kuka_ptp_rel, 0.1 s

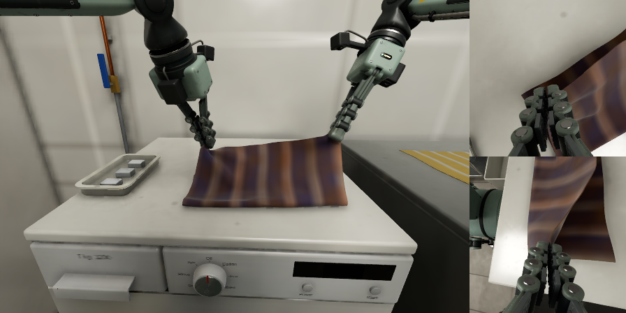R joints 132 33 -124 63 -26 102 -54, 564 -175 126, -25 43 -87, 95 -8 -31, 2. L joints -48 143 75 100 107 -74 47, 584 84 102, 43 -18 -88, -27 -96 6, 2. Torso joints 173. Camera 161 4 223, 93 4 -35, 5 -100 0

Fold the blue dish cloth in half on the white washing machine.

R: PTP_REL {A1 0.58, A2 0.10, A3 0.35, A4 0.70, A5 -0.86, A6 0.07, A7 -1.36}
R: GRIP(0.0)
L: PTP_REL {A1 0.84, A2 -0.78, A3 1.15, A4 0.85, A5 1.14, A6 -1.41, A7 0.62}
L: GRIP(4.9)
